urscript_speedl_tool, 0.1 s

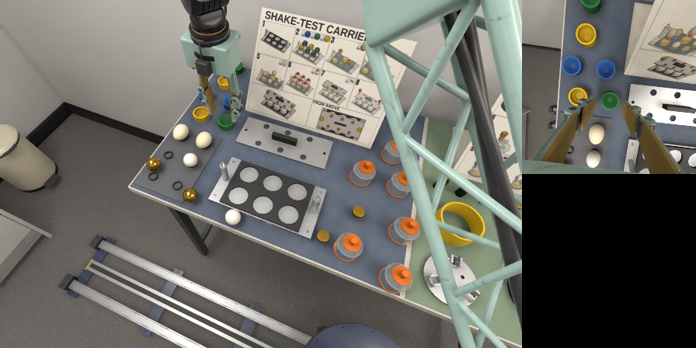R -116 614 598, 0 100 0, 92 0 -39, 68. Base. Camera 680, 0 86 52, 100 0 0

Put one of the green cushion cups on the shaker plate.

speedl(in_tool([0.002, 0.006, 0.072, 0.00, 0.00, 0.00]), a=5)
rq_move(157)
set_base([0.000, 0.000, 0.00])
